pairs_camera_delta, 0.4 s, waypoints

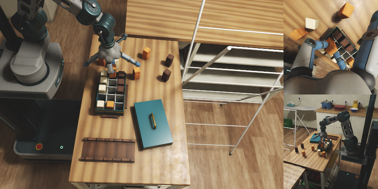R -144 -136 1065, 0 50 87, -1 87 -50, 29, tips 0 -24 157, 127 0 136, 0 24 157, -126 0 136. Base. Camera 1011, 10 -49 -87

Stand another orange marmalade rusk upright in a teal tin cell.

position x=-5 y=+26 z=+46 rotation rx=-0.1 ry=+0.1 rz=-0.1 grip=-15 thumb thumb_x=+0 thumb_y=+3 thumb_z=-1 index index_x=+0 index_y=+0 index_z=+0 middle middle_x=+0 middle_y=-5 middle_z=-2 ring ring_x=+0 ring_y=+0 ring_z=+0 | base forward=+0 left=+0 turn_left=+0.0
